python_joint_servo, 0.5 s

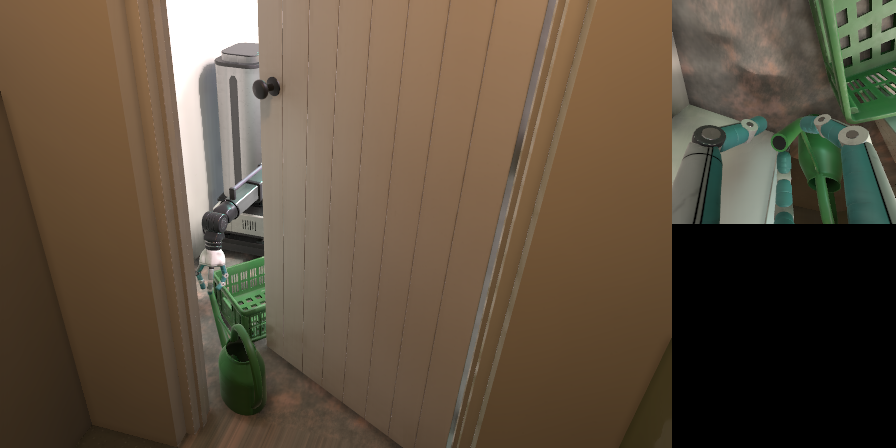R joints 96 125 150 2 -72 -89, -22 -787 252, 1 -31 -95, 99 -12 5, 46, tips 0 -31 146, 26 14 146, -28 16 146. Torso joints 6. Camera 750 -2188 1435, -19 84 -50, 97 25 5
arm.servo_j([1.674, 0.125, 0.150, 0.042, -1.261, -1.549])
arm.gripper.move(0.046)
arm.move_thumb(0.000, -0.031, 0.146)
arm.move_index(0.026, 0.014, 0.146)
arm.move_middle(-0.028, 0.016, 0.146)
torso.move(0.006)

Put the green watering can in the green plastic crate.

arm.servo_j([1.684, 0.099, 0.124, 0.075, -1.059, -1.572])
arm.gripper.move(0.082)
arm.move_thumb(0.000, -0.050, 0.146)
arm.move_index(0.043, 0.025, 0.146)
arm.move_middle(-0.044, 0.026, 0.146)
